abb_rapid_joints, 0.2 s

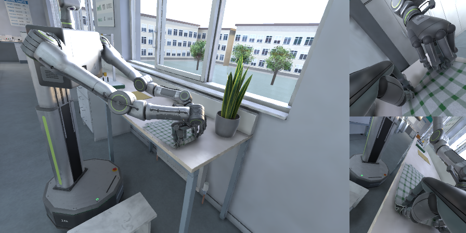R joints 58 17 35 53 -108 -120, 733 -221 881, 6 9 -99, -59 81 4, 0, tips 17 47 148, 26 62 149, 10 62 151, -15 57 145, -32 59 130. L joints 60 -7 34 39 -48 -45, 833 -119 880, 13 -23 -96, -59 76 -26, 0, tips 20 -45 149, 26 -62 150, 6 -60 150, -15 -57 145, -32 -60 129. Torso joints 782. Camera 738 -1000 1380, -4 91 -41, 99 8 9
T_ROB_R: MoveAbsJ [57.8,16.5,34.7,53.3,-108.5,-119.8], vmax, fine, tool0;
T_ROB_R: g_MoveTo 0.0;
T_ROB_R: Set_thumb [16.9,47.0,147.8];
T_ROB_R: Set_index [25.6,62.3,149.3];
T_ROB_R: Set_middle [10.3,62.4,151.4];
T_ROB_R: Set_ring [-14.7,57.4,144.7];
T_ROB_R: Set_little [-32.4,59.4,130.4];
T_ROB_L: MoveAbsJ [59.5,-7.4,34.2,39.4,-48.2,-45.1], vmax, fine, tool0;
T_ROB_L: g_MoveTo 0.0;
T_ROB_L: Set_thumb [19.7,-45.5,148.6];
T_ROB_L: Set_index [25.9,-62.2,150.3];
T_ROB_L: Set_middle [6.2,-60.3,150.2];
T_ROB_L: Set_ring [-14.7,-57.2,144.7];
T_ROB_L: Set_little [-32.4,-60.0,129.5];
Set_torso [782.1];

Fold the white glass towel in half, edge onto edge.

T_ROB_R: MoveAbsJ [58.4,16.6,33.1,52.8,-107.8,-120.8], vmax, fine, tool0;
T_ROB_R: Set_thumb [23.3,87.9,126.9];
T_ROB_R: Set_index [23.1,40.6,139.1];
T_ROB_R: Set_middle [6.2,46.3,142.4];
T_ROB_R: Set_ring [-14.9,57.9,144.9];
T_ROB_R: Set_little [-33.1,59.6,130.3];
T_ROB_L: MoveAbsJ [60.3,-7.4,32.4,40.3,-46.9,-46.1], vmax, fine, tool0;
T_ROB_L: g_MoveTo 0.4;
T_ROB_L: Set_thumb [23.6,-88.4,126.7];
T_ROB_L: Set_index [22.3,-36.2,137.9];
T_ROB_L: Set_middle [5.5,-47.2,142.5];
T_ROB_L: Set_little [-32.3,-59.9,129.4];
